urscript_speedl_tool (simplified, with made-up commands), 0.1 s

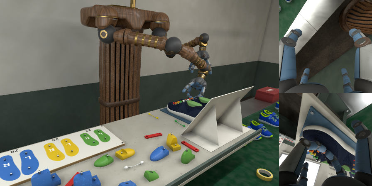R 413 481 1406, -39 74 -54, 61 -23 -76, 5, tips 0 -11 162, 116 0 176, -1 13 163, -117 0 176. L 559 337 1800, 0 100 0, -79 0 -62, 195, tips 0 110 179, 110 0 179, 0 -110 179, -110 0 179. Base. Camera 557, 1 31 95, 100 -4 0

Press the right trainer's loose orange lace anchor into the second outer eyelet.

right: speedl(in_tool([-0.006, 0.005, -0.026, 0.00, 0.00, 0.00]), a=5)
right: rq_move(255)
right: set_thumb([0.000, 0.000, 0.000])
right: set_index([0.000, 0.000, 0.000])
right: set_middle([0.000, 0.000, 0.000])
right: set_ring([0.000, 0.000, 0.000])
left: speedl(in_tool([0.000, 0.000, 0.000, 0.00, 0.00, 0.00]), a=5)
left: rq_move(0)
left: set_thumb([0.000, 0.000, 0.000])
left: set_index([0.000, 0.000, 0.000])
left: set_middle([0.000, 0.000, 0.000])
left: set_ring([0.000, 0.000, 0.000])
set_base([0.000, 0.000, 0.00])
